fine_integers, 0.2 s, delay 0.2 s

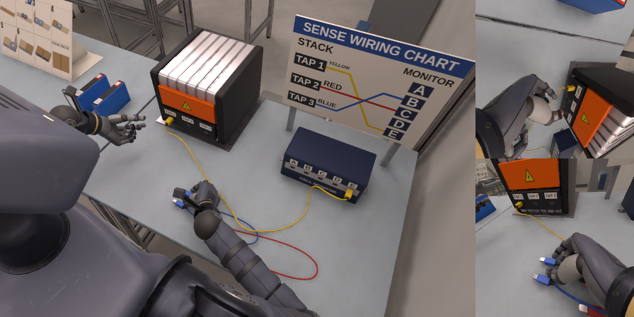R 393 78 864, 2 68 -73, 100 -3 0, 13, tips 15 27 124, 15 66 125, 7 43 74, -10 41 66, -21 39 60. L 488 302 988, 77 -62 -15, -4 -29 96, 13, tips 15 -27 125, 15 -67 125, 6 -43 74, -10 -40 66, -21 -39 60. Base. Camera 35 -267 1692, 53 27 -80, 46 -89 1
39292,7831,86402,-18105,-17624,-7076,1305,1527,2691,12432,1526,6645,12541,667,4346,7389,-957,4062,6619,-2106,3873,5979,48815,30185,98824,17080,5700,8401,1348,1491,-2679,12476,1472,-6706,12534,643,-4348,7439,-1000,-4045,6607,-2124,-3911,5953,0,0,0

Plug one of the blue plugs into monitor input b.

39317,7837,86416,-18111,-17632,-7079,548,1527,3191,12432,1526,6146,12541,661,4354,7337,-959,4068,6570,-2084,3867,5982,48820,30207,98804,17078,5703,8398,1388,1476,-2685,12478,1424,-6741,12517,644,-4322,7497,-1003,-4052,6607,-2097,-3903,5956,0,1,2
